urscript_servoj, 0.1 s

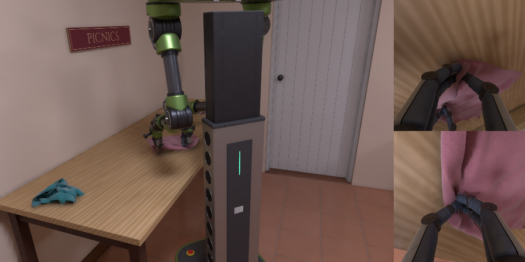R joints -36 8 74 16 -102 31, 411 41 24, 25 7 -97, 97 6 25, 0, tips 0 -4 146, 12 3 147, -12 8 148. L joints -1 -26 103 -16 -23 -153, 403 222 47, 27 -5 -96, 94 22 25, 0, tips 0 5 146, 12 -4 147, -12 -6 148. Torso joints 788. Base. Camera -1192 591 726, 88 -34 -34, -38 -93 -3
servoj([-0.6288, 0.1415, 1.2856, 0.2773, -1.7761, 0.5486]) # right
rq_move(255) # right
set_thumb([0.000, -0.004, 0.146]) # right
set_index([0.012, 0.003, 0.147]) # right
set_middle([-0.012, 0.008, 0.148]) # right
servoj([-0.0131, -0.4555, 1.8031, -0.2825, -0.4037, -2.6684]) # left
rq_move(255) # left
set_thumb([0.000, 0.005, 0.146]) # left
set_index([0.012, -0.004, 0.147]) # left
set_middle([-0.012, -0.006, 0.148]) # left
set_torso([0.788])
set_base([0.000, 0.000, 0.0000])

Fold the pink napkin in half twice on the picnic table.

set_thumb([0.000, 0.018, 0.134]) # right
set_index([0.012, -0.012, 0.139]) # right
set_middle([-0.012, -0.012, 0.139]) # right
set_thumb([0.000, -0.017, 0.134]) # left
set_index([0.012, 0.013, 0.139]) # left
set_middle([-0.012, 0.013, 0.138]) # left
set_base([0.000, 0.000, -0.0001])
